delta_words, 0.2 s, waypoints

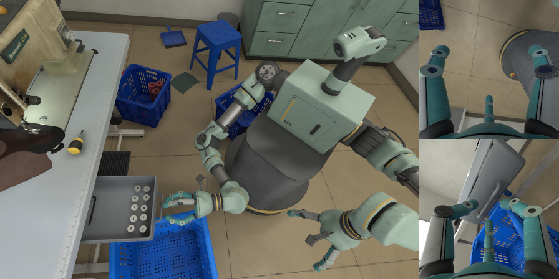R -70 720 165, -99 4 -12, 4 100 0, 46, tips 0 -31 147, 27 16 147, -27 15 147. L 364 604 74, 0 100 0, -74 0 67, 142, tips 0 82 147, 71 -41 147, -71 -41 147. Camera 734, 8 85 52, 100 -10 0

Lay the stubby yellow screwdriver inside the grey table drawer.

R right 8 away 1 tipaway 0 close 1t500500500i501500500m500500500 L right 0 tipaway 0
